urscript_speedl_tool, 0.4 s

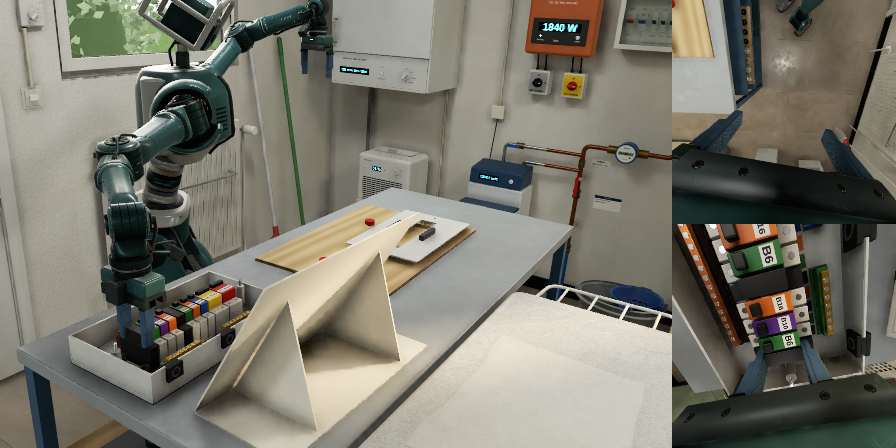R -327 560 955, 0 100 -1, 84 0 -55, 44. L -59 232 2166, 0 100 0, -70 0 72, 110. Base. Camera 624, 1 34 94, 100 -4 0

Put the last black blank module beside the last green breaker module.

speedl(in_tool([0.000, 0.000, -0.001, 0.00, 0.00, 0.00]), a=5) # right
rq_move(125) # right
speedl(in_tool([0.000, 0.000, 0.000, 0.00, 0.00, 0.00]), a=5) # left
rq_move(0) # left
set_base([0.000, 0.000, 0.000])
